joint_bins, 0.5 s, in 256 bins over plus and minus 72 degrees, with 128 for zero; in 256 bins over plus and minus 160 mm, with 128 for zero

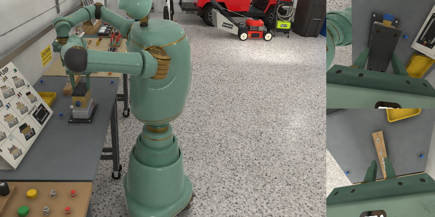R joints 126 54 -116 110 -106 97 -55, 464 -269 1013, 0 0 -100, 98 -22 0, 22. L joints 110 17 -97 111 -112 100 -39, 390 16 995, 0 0 -100, 98 -21 0, 58. Torso joints 296. Base. Camera 331 1276 1567, -24 -84 -49, -97 25 4

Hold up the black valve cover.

128 128 128 128 128 128 128 50 130 128 129 128 129 129 127 76 128 128 128 128
